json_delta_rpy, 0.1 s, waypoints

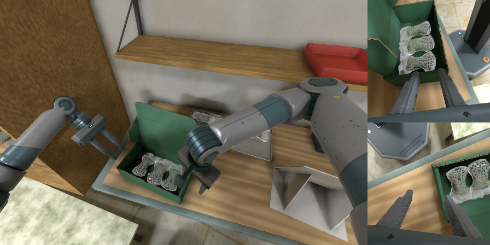R 387 -36 968, 9 3 -100, 72 69 8, 69. L 522 280 952, -25 -59 -76, -92 40 -1, 40. Base. Head 0 46. Camera 136 2 1537, 69 0 -72, 0 -100 0

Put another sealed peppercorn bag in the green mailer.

{"right": {"position": {"x": 37.0, "y": -73.7, "z": -3.1}, "rotation": {"roll": 4.9, "pitch": 3.7, "yaw": -18.7}, "grip": 0.60}, "left": {"position": {"x": 0.0, "y": -0.6, "z": 0.1}, "rotation": {"roll": 0.2, "pitch": 0.3, "yaw": 0.4}}, "base": {"forward": -1.0, "left": -0.1, "turn_left": 0.0}, "head": {"pan": 0.0, "tilt": -0.9}}
